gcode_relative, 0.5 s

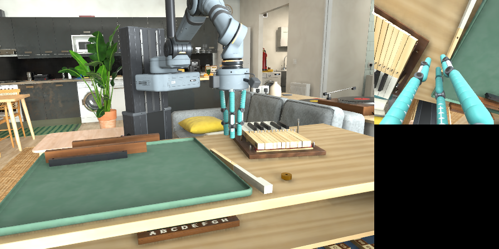R 629 -198 88, 0 0 -100, 57 -82 0, 31. Base. Camera 1149 -894 303, -71 68 -21, 70 72 -4

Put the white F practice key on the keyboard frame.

G91 G1 X-0.6 Y-13.2 Z-3.0 A-0.3 B0.0 C-20.1 S31.3
